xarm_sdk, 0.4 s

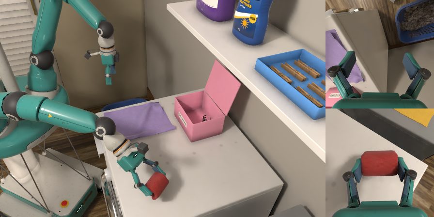R 837 -171 928, 77 -10 -63, -12 -99 1, 67. L 406 256 933, 6 -11 -99, -40 91 -12, 96. Camera 1069 -619 1665, -31 69 -65, 91 41 0
right.set_servo_cartesian([837.4, -170.7, 928.1, 179.5, -50.8, -6.4])
right.set_gripper_position(594)
left.set_servo_cartesian([406.4, 255.7, 933.3, -173.1, 0.5, -156.2])
left.set_gripper_position(849)

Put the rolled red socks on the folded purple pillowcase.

right.set_servo_cartesian([785.2, -107.8, 952.0, 179.0, -49.4, -0.9])
right.set_gripper_position(583)
left.set_servo_cartesian([406.4, 255.7, 933.2, -173.1, 0.6, -156.2])
left.set_gripper_position(850)
